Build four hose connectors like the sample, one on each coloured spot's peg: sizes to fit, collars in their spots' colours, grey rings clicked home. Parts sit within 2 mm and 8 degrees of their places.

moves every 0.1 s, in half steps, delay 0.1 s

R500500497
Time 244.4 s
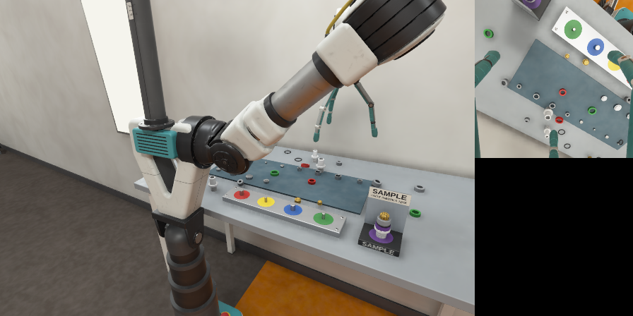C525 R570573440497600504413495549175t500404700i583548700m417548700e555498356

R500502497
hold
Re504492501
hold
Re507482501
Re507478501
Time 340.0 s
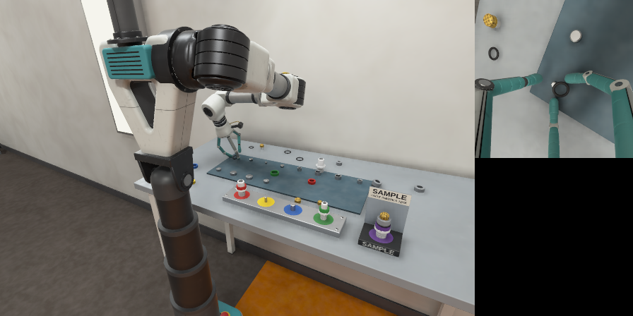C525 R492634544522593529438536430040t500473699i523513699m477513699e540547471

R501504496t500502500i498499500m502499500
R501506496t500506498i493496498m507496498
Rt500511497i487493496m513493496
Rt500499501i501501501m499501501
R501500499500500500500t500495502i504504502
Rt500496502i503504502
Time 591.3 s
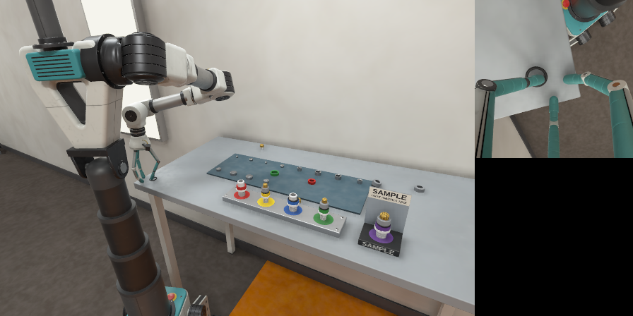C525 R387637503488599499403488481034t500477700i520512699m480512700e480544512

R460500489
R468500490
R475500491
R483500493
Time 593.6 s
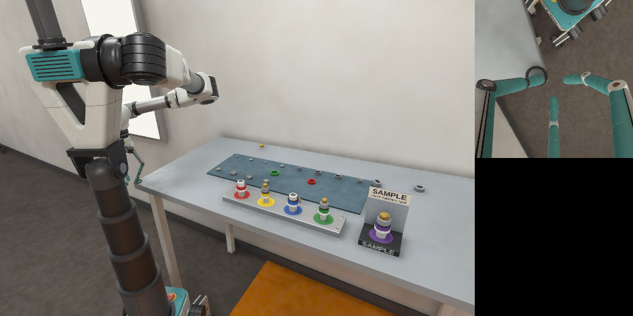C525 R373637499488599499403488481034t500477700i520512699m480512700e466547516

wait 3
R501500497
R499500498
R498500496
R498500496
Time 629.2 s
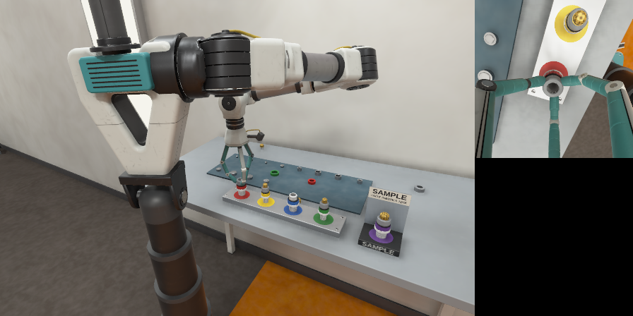C525 R497620455497600498429496430025t500480698i516509698m485510698e578527437

R497502499
R497504499
R497506499
R497508499
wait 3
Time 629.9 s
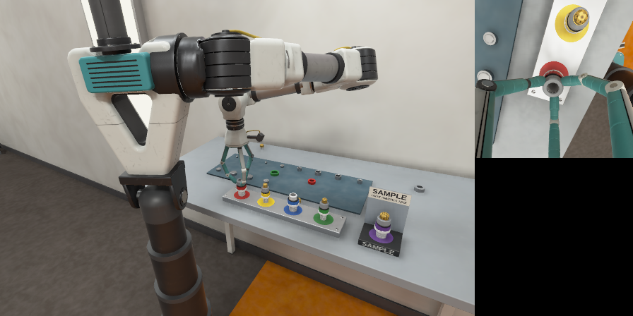C525 R497620456497600498429496430025t500480698i516509698m485510698e577527437

Rt500520493i475486489m525485489
Rt500507498i491495497m509495497
Rt500499500i501500500m499500500
Rt500499500i501500500m499500500
Rt500498500i501501500m499500500
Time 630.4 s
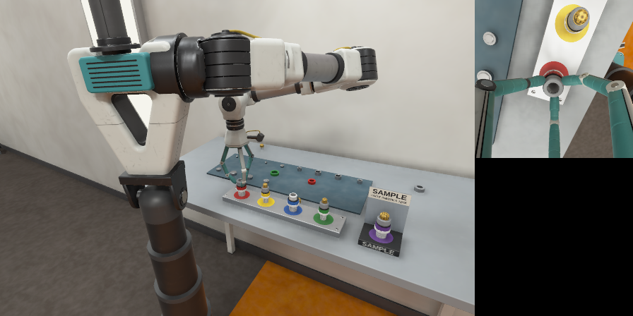C525 R497620456497600498429496430029t500478698i518510698m483511698e577527437

Rt500498500i501501500m499501500
Rt500495500i505503500m494503500
Rt500494501i506503501m493503501
Rt500496501i505503501
Ri503502501m497501501
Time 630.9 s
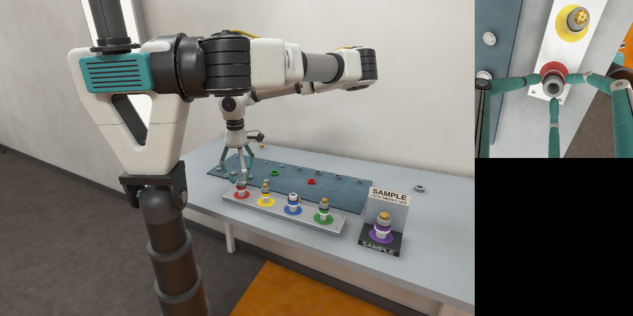C525 R497621456497600498429497430042t500472699i523513699m477514699e577527437

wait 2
R498492496
R498482496
R500464500
R508450503
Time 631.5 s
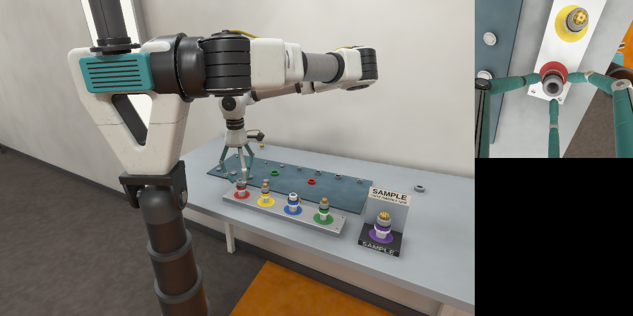C525 R498619455497600498429496430045t500471699i525515700m475514699e578527437

R533448512t500499500
R565456520
R589470528
R607482532
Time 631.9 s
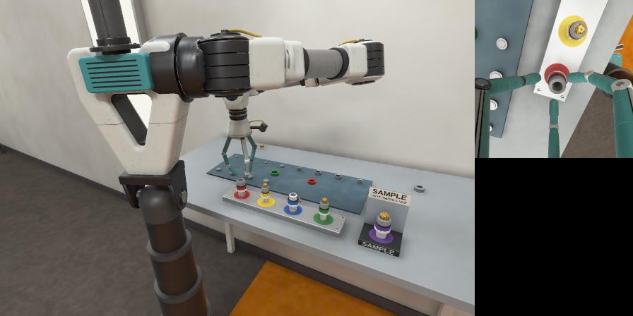C525 R502612457497600498429497430045t500470699i525515700m475514699e581523432

R613490531e537476399
R619494528
R623498514
R625504502
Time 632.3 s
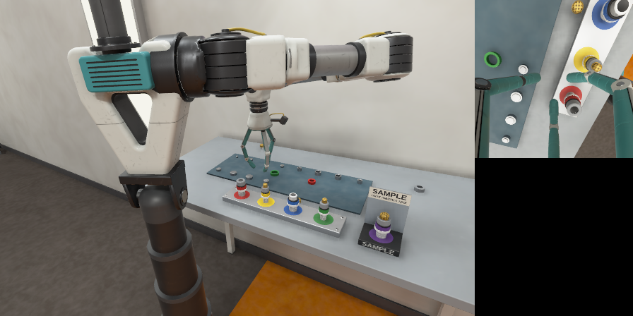C525 R520609462496600498429496430046t500470699i525515700m475514699e587519415

R626508490
R624510487
R623510485
R621510486
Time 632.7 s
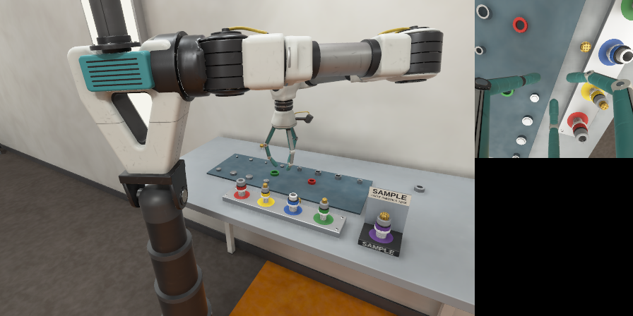C525 R540610462496600498429496430046t500470699i525515700m475514699e590517397

R621508486500500500500
R621508486
R622508488
R623508489
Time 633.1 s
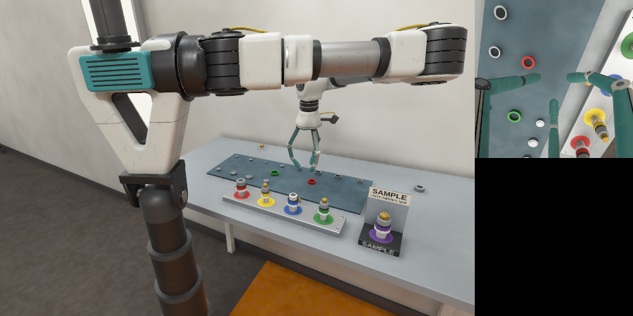C525 R560611460496600498429496430046t500470699i525515700m475514699e590516384

R621510490
R621510490
R621510488e497504481
R624508487
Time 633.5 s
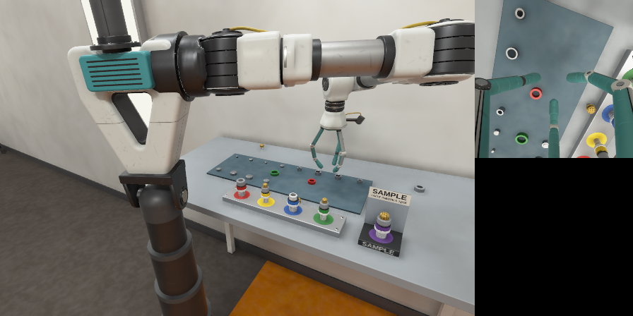C525 R580613459496600498429495430046t500470699i525515700m475514699e590515377

R624508487
R627506487500500500500
R627508487
R626508486
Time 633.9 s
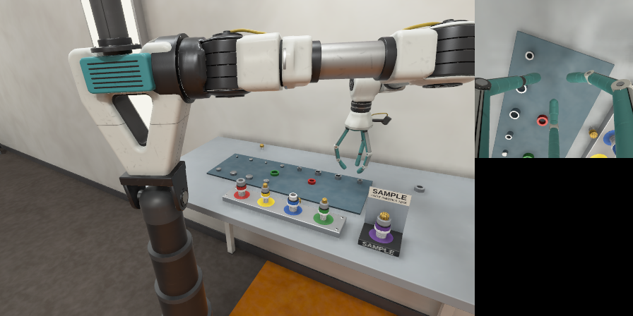C525 R600614457495600498429495430046t500470699i525515700m475514699e590515375

R623508485
R623504485
R623504485
R623506485
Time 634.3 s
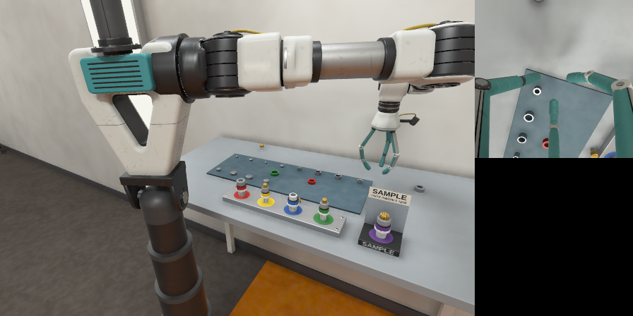C525 R621616455495600498429494430046t500470699i525515700m475514699e590516378

R623514485e504510559
R618524488e504514572
R605540490e501522583
R591552493e499532589
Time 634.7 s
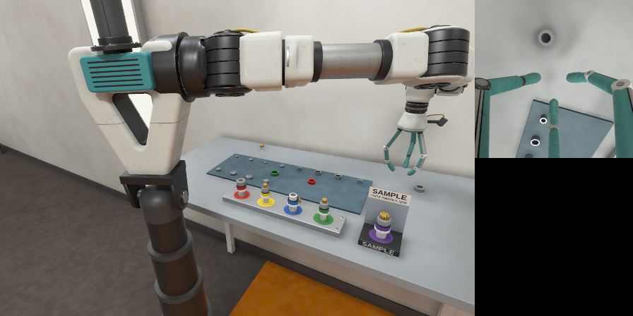C525 R638617453494600498429494430046t500470699i525515700m475514699e590517385

R571554494
R554548496
R535534497501500497500
R520524496
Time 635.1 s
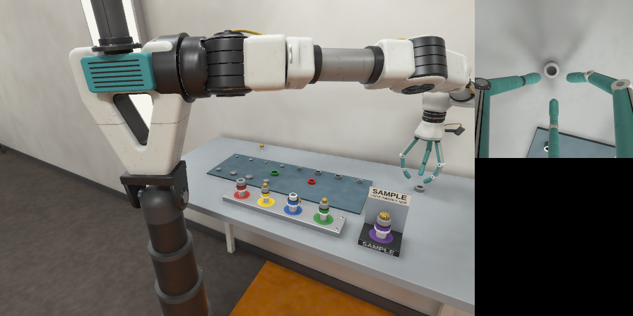C525 R654626452494600498429494430046t500470699i525515700m475514699e590522397

R507514496
R501506497
hold
hold
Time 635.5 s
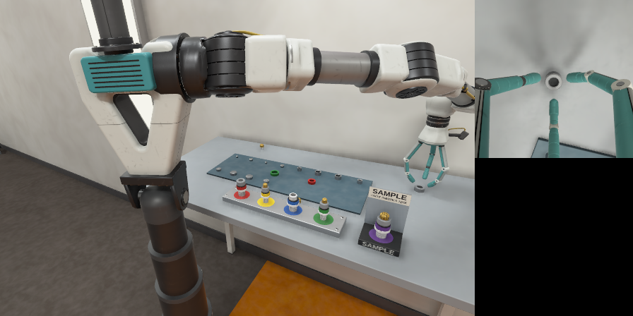C525 R657629452495600498429495430046t500470699i525515700m475514699e590524401

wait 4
R494496497
hold
hold
hold
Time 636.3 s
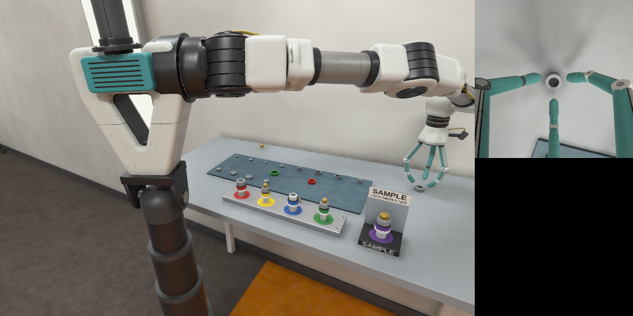C525 R657629452495600498429495430046t500470699i525515700m475514699e590524400

hold
R495502498
R494506497
R493512499
R493518499
